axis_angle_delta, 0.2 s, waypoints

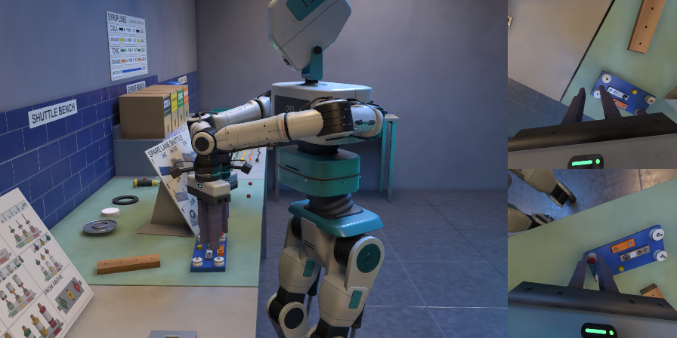R 425 62 44, 0 1 -100, 84 55 1, 24. L 530 225 88, 0 0 -100, 14 -99 0, 34. Base. Camera 980 1285 565, -46 -85 -24, -88 48 -1

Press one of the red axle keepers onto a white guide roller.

right position: 0.0 0.0 0.0; rotation: 0.15 0.64 -0.75 0.4
left position: 0.0 -0.1 0.0
base: 0.0 0.0 0.0
